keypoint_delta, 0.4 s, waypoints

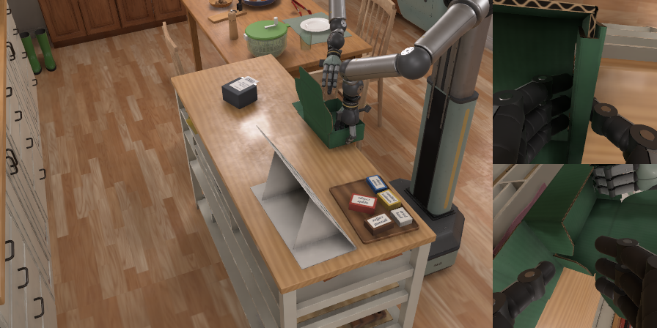R 273 1158 1923, -21 48 -85, -9 -88 -47, 38, tips 0 -28 145, 23 28 147, 0 28 147, -23 27 147. L 304 1228 1644, -6 100 -4, 35 -1 -94, 8, tips 0 14 144, 23 -11 146, 0 -11 146, -23 -12 146. Base. Camera 1259, -4 63 78, 100 7 0

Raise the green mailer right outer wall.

R567555512436496522415479531t500496500i500503500m500503500r500504500 L493500508512498469493500523t500516500i500484500m500485500r500485500 B500500500
